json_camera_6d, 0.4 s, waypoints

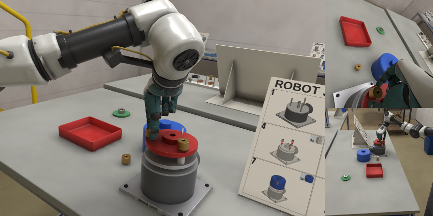R -23 48 572, -7 94 33, -16 -34 93, 18, tips 16 24 124, 15 69 125, 7 44 68, -10 41 59, -22 40 54. Base. Camera 387, 8 -94 -33
{"arm": {"position": [-0.023, 0.048, 0.572], "rotation": [-0.985, -0.015, -0.174, -0.159, -0.338, 0.927], "gripper": 0.018, "thumb": [0.016, 0.024, 0.124], "index": [0.015, 0.069, 0.125], "middle": [0.007, 0.044, 0.068], "ring": [-0.010, 0.041, 0.059], "little": [-0.022, 0.040, 0.054]}, "base": [0.000, 0.000, 0.000]}

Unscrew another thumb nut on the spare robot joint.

{"arm": {"position": [-0.023, 0.048, 0.571], "rotation": [-0.992, -0.105, 0.069, 0.099, -0.321, 0.942], "gripper": 0.018, "thumb": [0.016, 0.023, 0.124], "index": [0.014, 0.070, 0.126], "middle": [0.007, 0.044, 0.074], "ring": [-0.010, 0.041, 0.063], "little": [-0.022, 0.040, 0.057]}, "base": [0.000, 0.000, 0.000]}
